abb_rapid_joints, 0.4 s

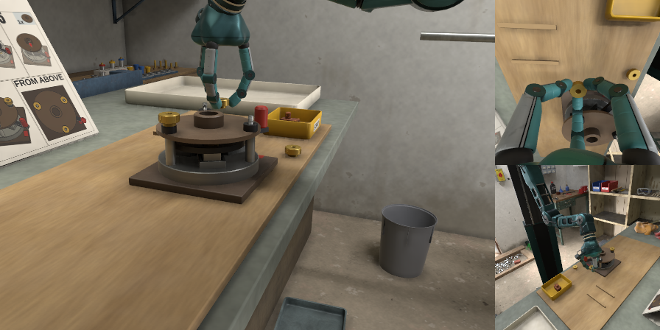R joints -22 16 89 -21 -71 -148, 510 133 101, 0 0 -100, -99 16 0, 22, tips 0 -18 153, 17 10 153, -17 10 152. Torso joints 842. Base. Camera 21 681 237, 58 -74 -34, -78 -62 2
MoveAbsJ [-22.0,15.7,89.4,-20.8,-70.5,-148.0], vmax, fine, tool0;
g_MoveTo 22.0;
Set_thumb [0.0,-18.2,152.7];
Set_index [17.1,9.9,152.7];
Set_middle [-17.4,10.0,152.1];
Set_torso [842.3];
Set_base [0.0,0.0,0.0];

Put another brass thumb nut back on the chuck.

MoveAbsJ [-23.7,16.5,99.8,-11.3,-77.8,-164.1], vmax, fine, tool0;
g_MoveTo 7.2;
Set_thumb [0.0,-6.1,147.4];
Set_index [2.8,1.5,145.3];
Set_middle [-4.9,2.6,145.7];
